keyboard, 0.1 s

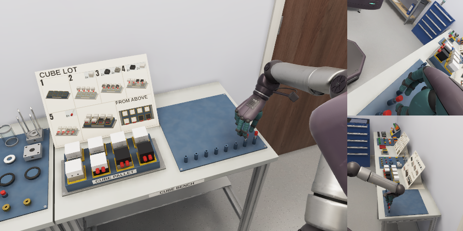R 257 721 736, 0 100 -1, -79 -1 -61, 23, tips 15 28 124, 24 66 125, 6 66 125, -10 40 66, -21 39 60. Base. Camera 1602, -1 65 76, 100 2 0

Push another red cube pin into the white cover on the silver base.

> f1 x1
